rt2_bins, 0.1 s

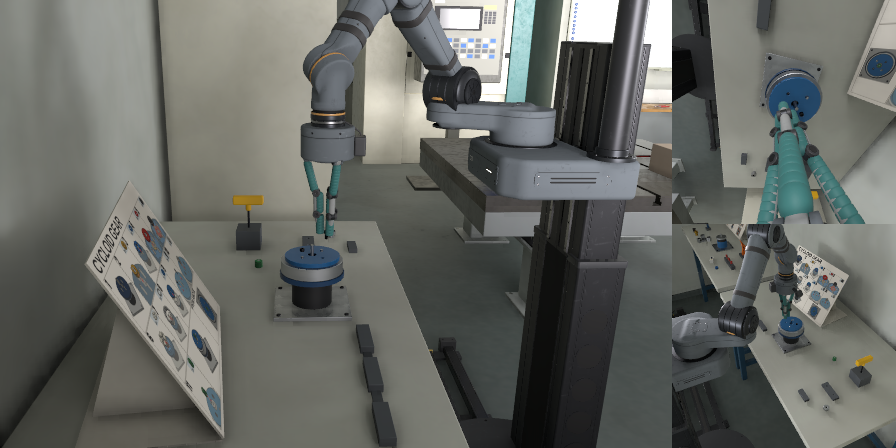R 494 181 165, 0 0 -100, 58 82 0, 9. Base. Camera 559 1329 532, -7 -95 -30, -100 7 2

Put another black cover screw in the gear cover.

0 129 131 124 128 127 133 242 128 128 128
